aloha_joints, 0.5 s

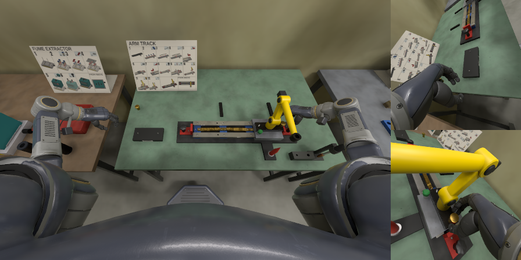R joints 71 60 -77 44 100 -74 -73, 474 -464 113, -12 16 -98, 78 63 1, 31, tips 14 24 124, 24 70 126, 6 70 125, -10 40 66, -21 39 59. L joints 74 47 -58 64 75 -89 -84, 444 428 133, -1 1 -100, -50 86 1, 32, tips 15 -23 125, 23 -70 125, 6 -70 126, -10 -40 66, -21 -39 59. Torso joints 754. Base. Head 0 62. Camera 99 0 745, 47 0 -88, 0 -100 0
[1.300, 0.821, -1.014, 1.117, 1.308, -1.552, -1.464, 0.34, 0.015, -0.023, 0.125, 0.023, -0.070, 0.125, 0.006, -0.070, 0.126, -0.010, -0.040, 0.066, -0.021, -0.039, 0.059, 1.236, 1.051, -1.343, 0.761, 1.749, -1.293, -1.272, 0.32, 0.014, 0.024, 0.124, 0.024, 0.070, 0.126, 0.006, 0.070, 0.125, -0.010, 0.040, 0.066, -0.021, 0.039, 0.059, 0.754, 0.000, 0.000, 0.000, 0.000, 1.083]

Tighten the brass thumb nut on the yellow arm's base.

[1.300, 0.821, -1.014, 1.117, 1.308, -1.552, -1.464, 0.34, 0.015, -0.023, 0.125, 0.024, -0.070, 0.125, 0.006, -0.070, 0.126, -0.010, -0.040, 0.066, -0.021, -0.039, 0.059, 1.239, 1.050, -1.344, 0.765, 1.746, -1.290, -1.268, 0.18, 0.015, 0.031, 0.125, 0.024, 0.060, 0.126, 0.006, 0.061, 0.126, -0.010, 0.040, 0.066, -0.021, 0.039, 0.059, 0.754, 0.000, 0.000, 0.000, 0.001, 1.081]
